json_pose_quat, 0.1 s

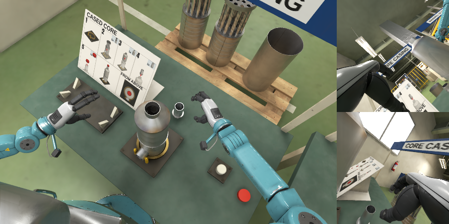R 547 -263 207, 36 43 -83, 81 29 51, 58, tips 15 10 125, 21 83 125, 4 83 125. L 452 105 250, 69 -54 -49, -35 35 -87, 96, tips 15 12 123, 21 -106 124, 4 -106 126. Base. Camera 150 -188 956, 43 3 -90, 19 -98 6
{"right": {"position": [0.547, -0.263, 0.207], "rotation": [0.037, 0.517, 0.803, 0.293], "gripper": 0.058, "thumb": [0.015, 0.010, 0.125], "index": [0.021, 0.083, 0.125], "middle": [0.004, 0.083, 0.125]}, "left": {"position": [0.452, 0.105, 0.250], "rotation": [0.237, -0.355, 0.786, -0.447], "gripper": 0.096, "thumb": [0.015, 0.012, 0.123], "index": [0.021, -0.106, 0.124], "middle": [0.004, -0.106, 0.126]}, "base": [0.000, 0.000, 0.000]}

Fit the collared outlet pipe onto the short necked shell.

{"right": {"position": [0.562, -0.256, 0.195], "rotation": [0.062, 0.502, 0.830, 0.236], "index": [0.021, 0.083, 0.126]}}
